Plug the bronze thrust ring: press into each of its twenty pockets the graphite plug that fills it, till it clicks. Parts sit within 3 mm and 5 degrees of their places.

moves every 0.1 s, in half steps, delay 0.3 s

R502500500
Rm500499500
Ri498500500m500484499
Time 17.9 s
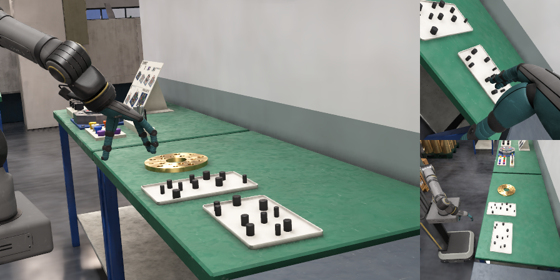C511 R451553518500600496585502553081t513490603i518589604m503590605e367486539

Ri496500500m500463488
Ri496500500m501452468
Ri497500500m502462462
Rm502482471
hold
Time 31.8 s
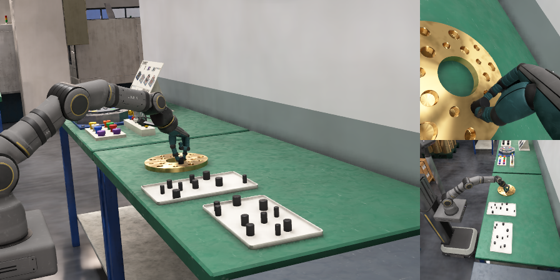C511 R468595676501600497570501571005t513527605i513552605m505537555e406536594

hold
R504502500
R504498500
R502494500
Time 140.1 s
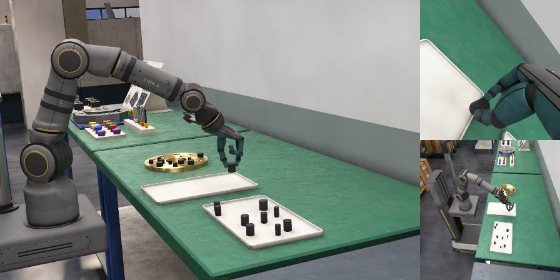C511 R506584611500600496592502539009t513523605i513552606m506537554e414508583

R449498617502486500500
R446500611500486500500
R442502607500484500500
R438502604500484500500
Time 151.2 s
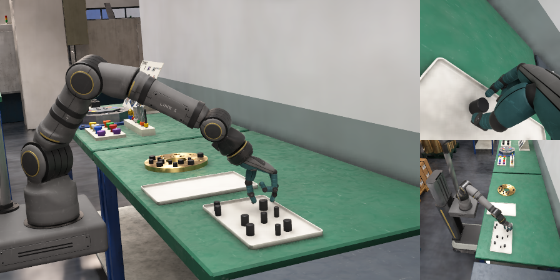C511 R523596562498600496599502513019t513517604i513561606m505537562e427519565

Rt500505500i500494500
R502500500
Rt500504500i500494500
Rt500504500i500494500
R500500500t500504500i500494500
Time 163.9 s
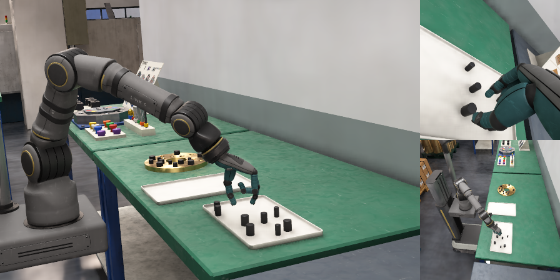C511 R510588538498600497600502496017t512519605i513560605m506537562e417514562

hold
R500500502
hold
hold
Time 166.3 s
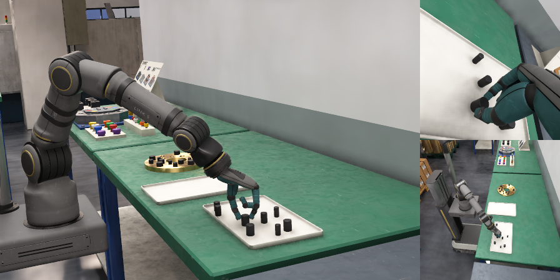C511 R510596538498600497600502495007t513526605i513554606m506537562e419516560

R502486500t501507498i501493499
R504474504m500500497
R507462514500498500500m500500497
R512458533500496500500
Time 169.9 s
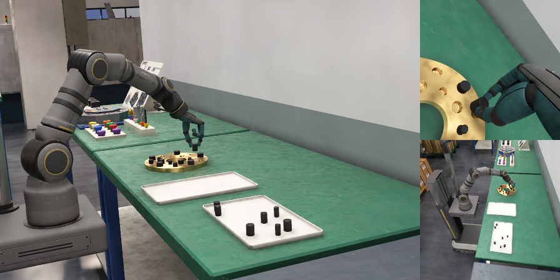C511 R479586688500600496590502544005t513527604i513553606m506537555e417516610

R502510502
R502506500t502507498
R502504500
hold
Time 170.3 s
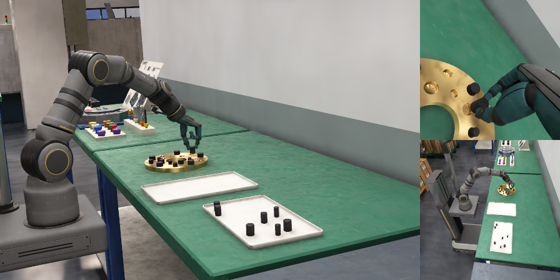C511 R477589690500600496589502546006t511527605i513553606m506537555e417517612

hold
hold
R500506500
R502514500
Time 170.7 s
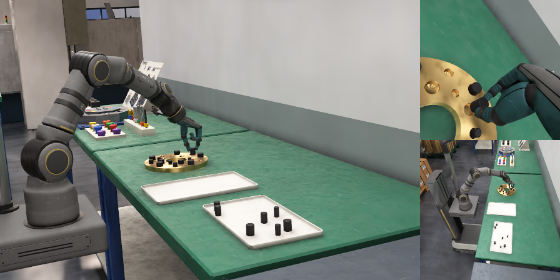C511 R477590690500600496589502546006t512527605i513553606m506537555e418517612

R502518500
R502516498
R502510498
hold
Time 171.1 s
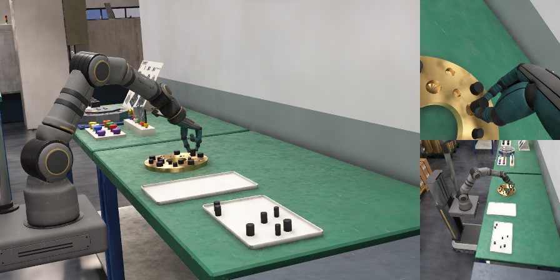C511 R477592690500600496589501546006t513527605i513553606m506537555e418517613

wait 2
R500500498
R500502496
R500504496
R500504498
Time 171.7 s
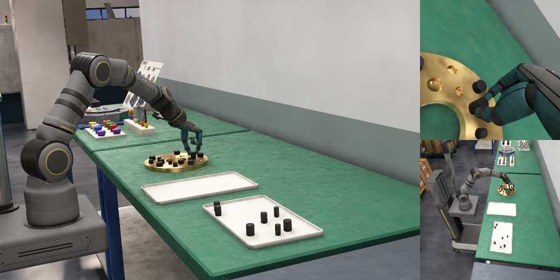C511 R477594690500600496589502546006t513527605i513553606m506537555e418518614

R500506500
R502508500
R502506500
hold
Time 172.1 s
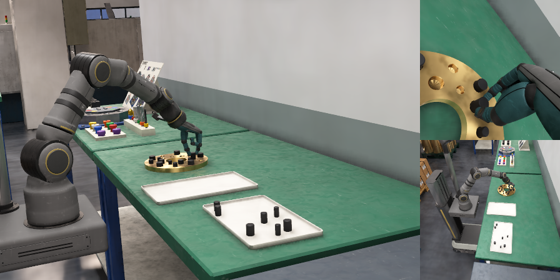C511 R477594690500600496589501546006t513527605i513553606m506537555e418518614

hold
R500504498t501508498i501493498
R500508498t501509497i501492497m500501499
R500510500t501510497i501491497
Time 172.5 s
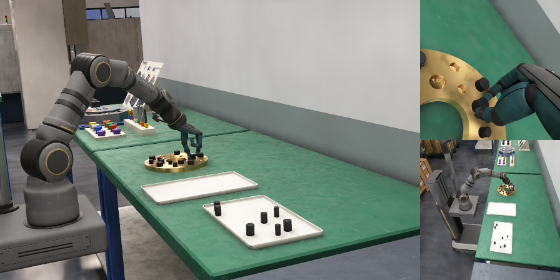C511 R477595690500600496589502546006t513527605i513553605m506537555e418518614

R500508500m500501498
Rt501509498
hold
R502498498
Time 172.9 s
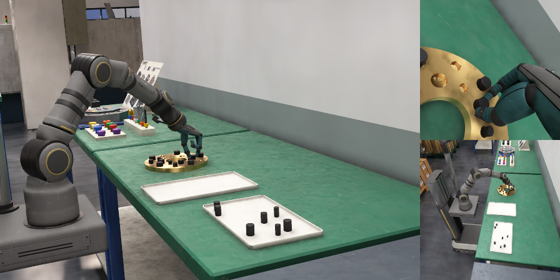C511 R477597690500600496589501546006t512527605i513552605m506538554e418518614

R502494498
R502492498
hold
hold
hold
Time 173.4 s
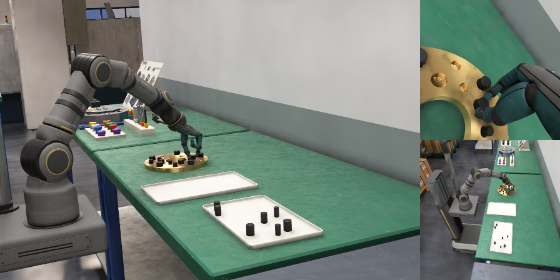C511 R477596690500600496589502546006t512527605i513552605m506538553e418518614

R500492498t501505499i501496499
R500488498t500501500i500501500
R502476496t500499500
R507466490500502502500t500498500i500502500
R524464471500506502500t500494500i500504500m500500502
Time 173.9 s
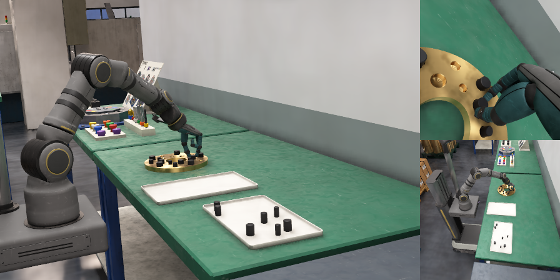C511 R477596690500600496589502546007t513526605i513553605m506538553e418518614

R541468452500508500500t500492499i500507500m500499503
R552476433500510500500t500494499i500505500m500500505
R559482418500510500500m500500505
R563486406500512500500t500499500m499500505
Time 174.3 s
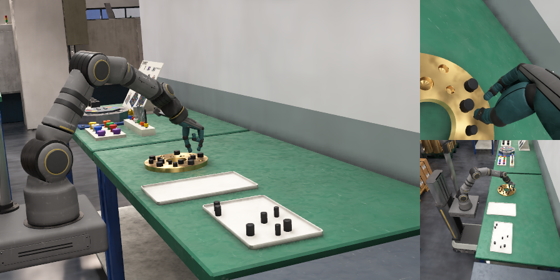C511 R480590687500600496590502544011t513523605i513555605m506538553e418517612

R564490398500512500500m499499504
R564492394500512500500m500499504
R564494394500512500500m500500502
R562494392500514500500m500500501
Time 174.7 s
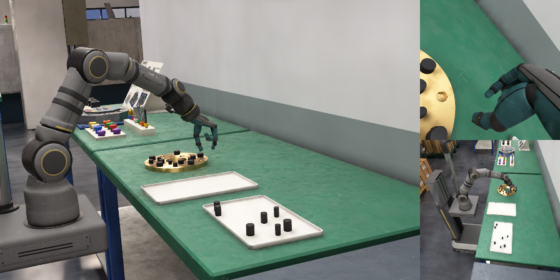C511 R491586671500600497593501537017t513519604i513559605m505537559e418514605

R558494393500514500500
R554492389500514500500
R552494387498512500500
R545494383498512500500
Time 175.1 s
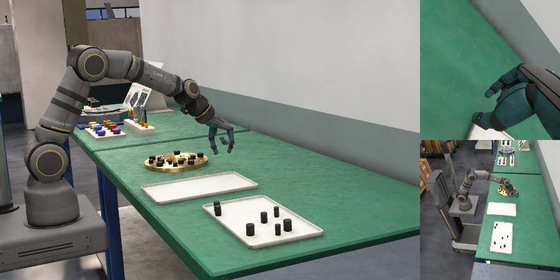C511 R503585651499600497596501529017t513519604i513560605m505537562e419513599

R539496382500512500500
R535494378500512500500
R533492374500514500500
R531494376500514500500e506500458
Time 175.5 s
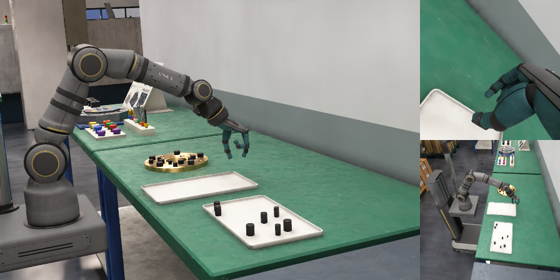C511 R512584630499600496598502521017t513519604i513560605m505537562e421512592

R527498380500512500500
R521500383500512500500
R513502383500512500500
R507500375498514500500
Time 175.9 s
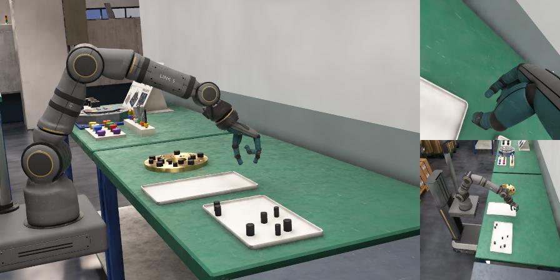C511 R518583606499600497599502513017t513519604i513560605m505537562e421512585

R501500370498514500500
R495500372500514500500
R489504378500512500500
R489504382500512500500
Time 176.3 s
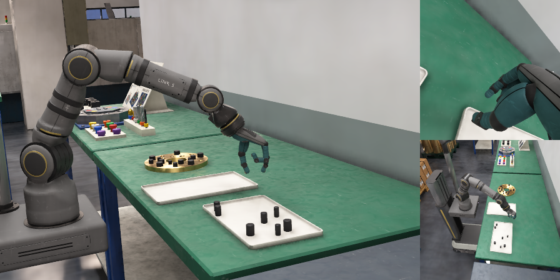C511 R521584583499600497600502505017t513519604i513560605m505537562e422512578

R489502382500512500500
R487502383500512500500
R483502383500512500500
R480504389498512500500
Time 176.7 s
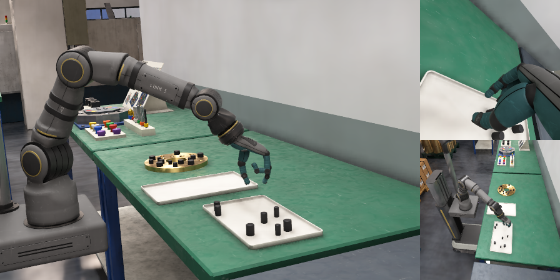C511 R519584560498600497600502496017t513519604i513560605m505537562e421513571

R476504397500512500500
R477506413500510500500
R480508427500508500500
R487508447498506500500
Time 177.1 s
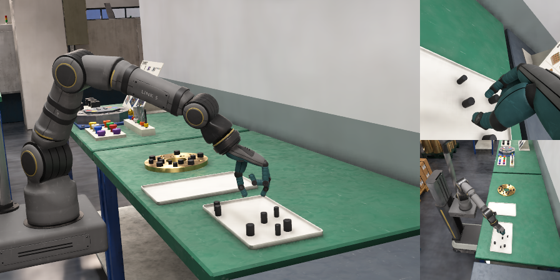C511 R516585538498600497599502488017t513519604i513560605m505537562e420515564

R490510461498506500500
R495512478
R499514490
R502514498
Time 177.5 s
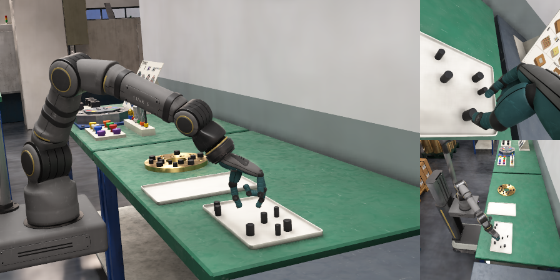C511 R512586525498600497599502484017t513519604i513560605m505537562e420516559

R502510502
R502506502
R502504502
hold
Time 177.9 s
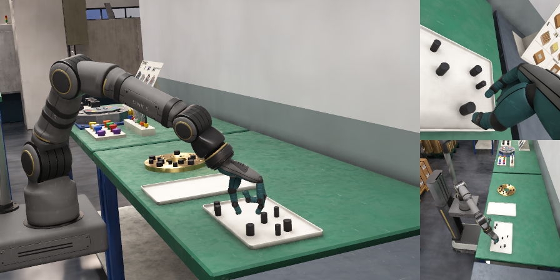C511 R512589523498600497598501482017t513519604i513560605m505537562e420517558

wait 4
R500500502
hold
hold
hold
R502510502
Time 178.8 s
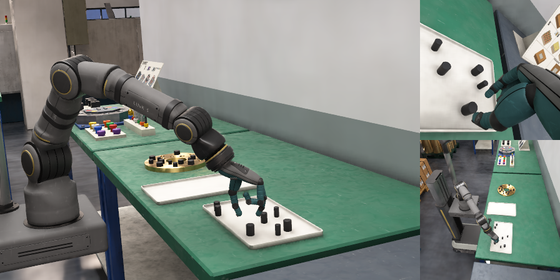C511 R512590523498600497598501482017t513519604i513560605m505537562e421518558

R502522502
R502530502
R502528500
R502522500
R500518500
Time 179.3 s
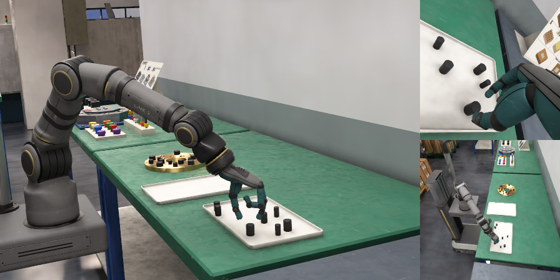C511 R512592523498600497598502482017t513519604i513560605m505537562e421518557

hold
R500504502
R500500502
hold
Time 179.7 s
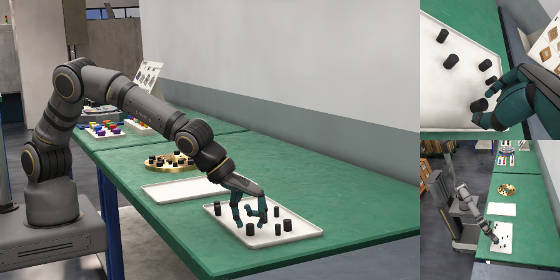C511 R512596523498600497598502482017t513519604i513560605m505537562e422519556

hold
Rt500505500i500496500
hold
Rt500505500i500496500
Rt500505500i500495500
Rt500504500
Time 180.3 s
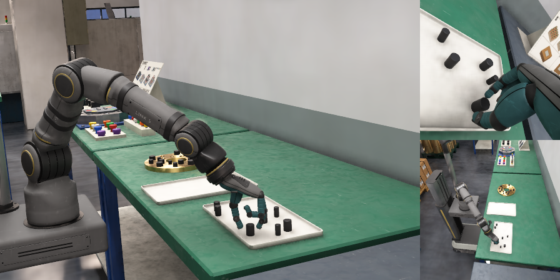C511 R512597523498600497598501482014t513520605i513558605m505537562e422519556

Rt500504500i500495500
Rt500501500i500499500
Rt500504499i500495499
R500500500t501506498i501494498m500500497
Rt501508498i501492498
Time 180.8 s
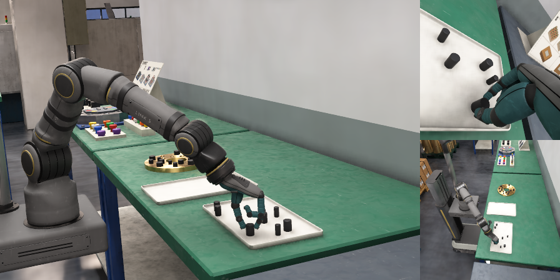C511 R512597523498600497598501482007t513526605i513554606m505537562e422519556

R500494500
R500482500t500507498m500500497
R502470506502498500500
R505460514m500500497
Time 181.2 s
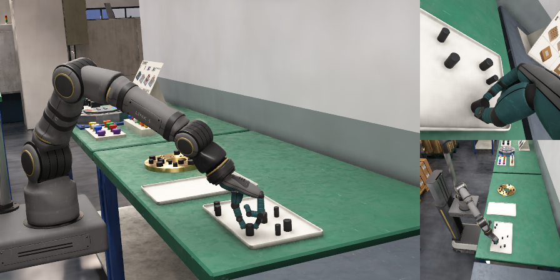C511 R512597523498600497598501482006t513526604i513553605m505537559e422519556

R512460531500494502500
R521466557500490502500
R529476584500488500500
R532484604500486500500
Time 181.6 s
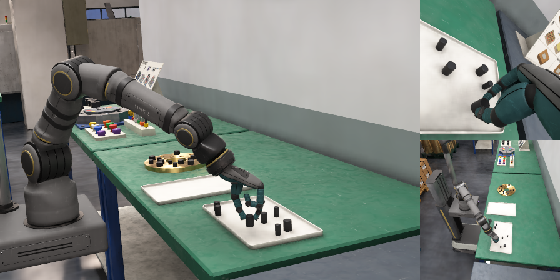C511 R512591525498600498599502483006t512526604i513553606m505537557e421518557

R531486618500484500500
R527486623500482500500
R523486625500482500500
R519490627500482500500
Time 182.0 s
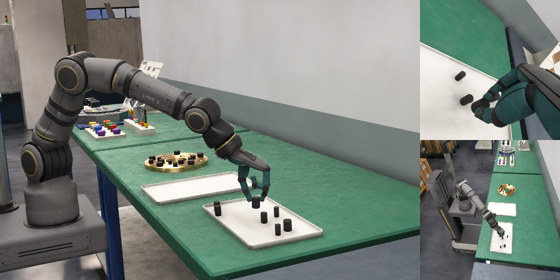C511 R518586541498600497600502492006t512526604i513553606m505537556e422516563

R515492629502482500500
R511494628502482500500
R503496626500484500500
R495498622500484500500
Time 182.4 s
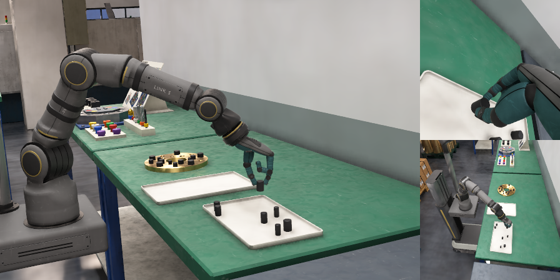C511 R522584565498600496600502504006t512526604i513553606m505537556e423514570

R487500623500482500500
R483500627502482500500
R479498629500482500500
R473496628500484500500
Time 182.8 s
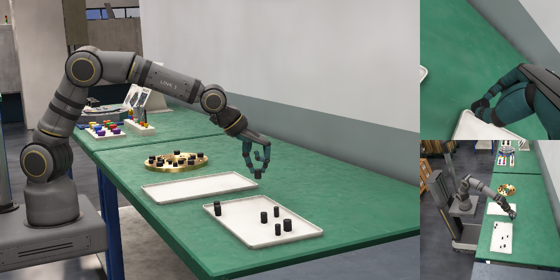C511 R522584589499600497599502515006t512526604i513553606m505537556e423513577

R465498624500484500500e491496527
R461498622502482500500
R457500623502482500500
R455500623500482500500
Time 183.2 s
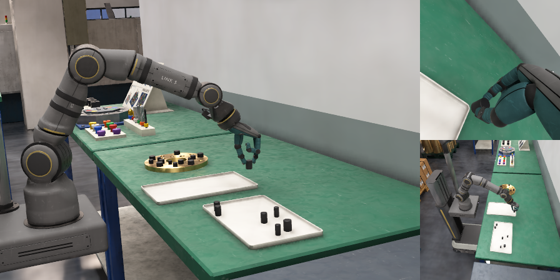C511 R517583613499600496597502526006t512526604i513553606m505537556e422512584

R451500619500484500500
R446498613500484500500
R438500610500482502500
R430500610500482502500t502506499m500500499
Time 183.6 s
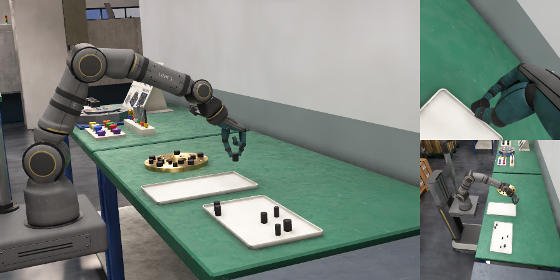C511 R509583637500600496593502537006t512526604i513553606m505537556e421512589

R426500608502482500500
R424500603502484500500
R419500597502484500500
R413504591500482500500
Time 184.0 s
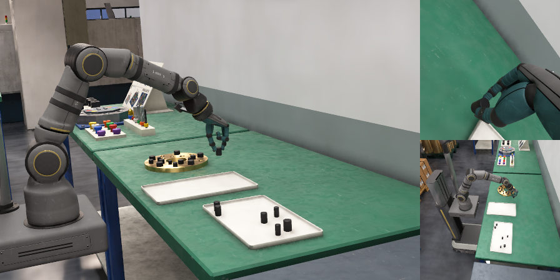C511 R496584658499600496588502547006t513526604i513552606m505537556e419512596

R411506585500482500500
R410506581500482500500
R412504575500484502500
R414504567500484500500
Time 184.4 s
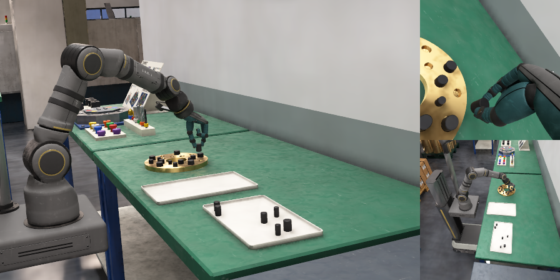C511 R481584676500600497582502557006t513526605i513552605m505537555e416511601

R419504557502486500500
R428506544502488500500
R442508533500490502500
R457510524t500507498
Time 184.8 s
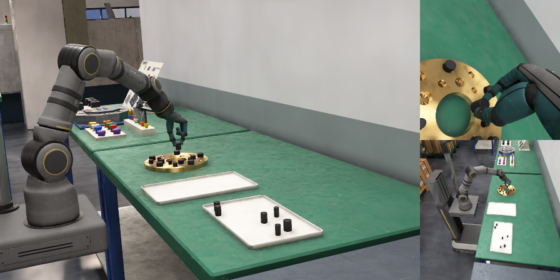C511 R464585690501600496576502565006t513526605i513552605m505537555e413512606

R473512516500496500500
R486514507
R494514500
R500512500
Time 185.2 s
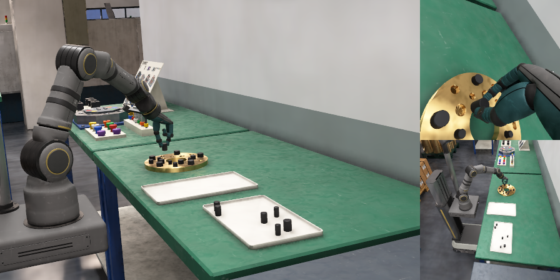C511 R453587697501600496572502569006t513526605i513552605m505537555e410512609

R502508500
hold
hold
hold
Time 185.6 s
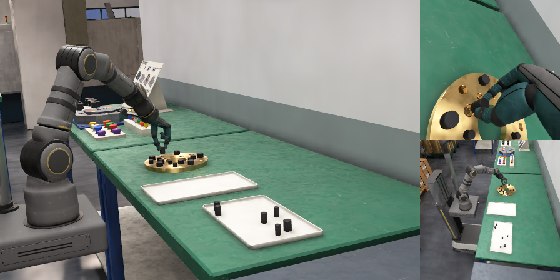C511 R452590698501600497572502570006t513526605i513552606m505537555e410512610

hold
hold
R502500496
hold
hold
R502498498
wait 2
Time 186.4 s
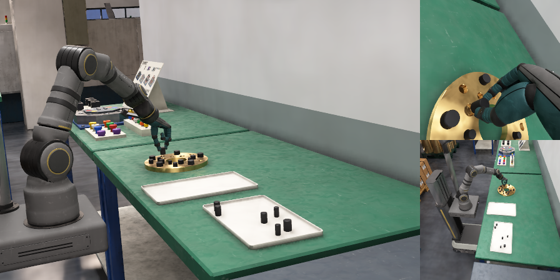C511 R452590697501600497572502570006t513526605i513552606m505537555e410513610

R500506500
R498514500
R496516500
R498514498
R500508498
hold
